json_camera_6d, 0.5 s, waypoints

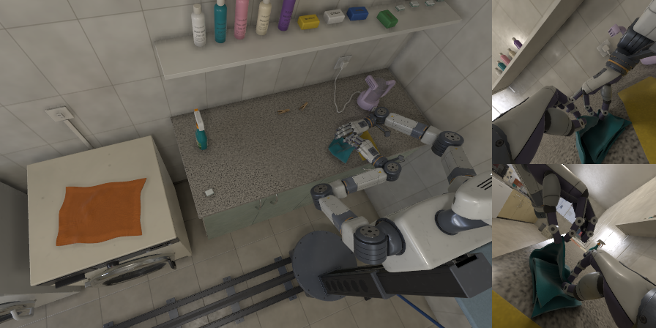R 531 -127 1399, -58 55 60, -69 6 -72, 44, tips 25 34 126, 20 51 122, 4 136 116, -15 132 110, -34 116 93. L 552 -87 1310, -36 -10 93, 36 90 24, 22, tips 25 -35 126, 21 -51 123, 4 -93 126, -12 -94 122, -28 -95 107. Base. Camera 1196, 10 -42 -90
{"right": {"position": [0.531, -0.127, 1.399], "rotation": [0.434, 0.832, -0.344, -0.692, 0.064, -0.719], "gripper": 0.044, "thumb": [0.025, 0.034, 0.126], "index": [0.020, 0.051, 0.122], "middle": [0.004, 0.136, 0.116], "ring": [-0.015, 0.132, 0.110], "little": [-0.034, 0.116, 0.093]}, "left": {"position": [0.552, -0.087, 1.310], "rotation": [0.861, -0.420, 0.286, 0.361, 0.902, 0.236], "gripper": 0.022, "thumb": [0.025, -0.035, 0.126], "index": [0.021, -0.051, 0.123], "middle": [0.004, -0.093, 0.126], "ring": [-0.012, -0.094, 0.122], "little": [-0.028, -0.095, 0.107]}, "base": [0.000, 0.000, 0.000]}

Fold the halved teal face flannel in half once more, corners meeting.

{"right": {"position": [0.523, -0.146, 1.399], "rotation": [0.447, 0.828, -0.339, -0.684, 0.072, -0.726], "gripper": 0.029, "thumb": [0.025, 0.038, 0.124], "index": [0.020, 0.045, 0.120], "middle": [0.004, 0.136, 0.116], "ring": [-0.015, 0.132, 0.110], "little": [-0.033, 0.117, 0.094]}, "left": {"position": [0.566, -0.101, 1.351], "rotation": [0.839, -0.454, 0.301, 0.392, 0.886, 0.247], "gripper": 0.007, "thumb": [0.025, -0.038, 0.125], "index": [0.020, -0.047, 0.122], "middle": [0.004, -0.093, 0.126], "ring": [-0.012, -0.094, 0.122], "little": [-0.028, -0.095, 0.107]}, "base": [0.000, 0.000, 0.000]}
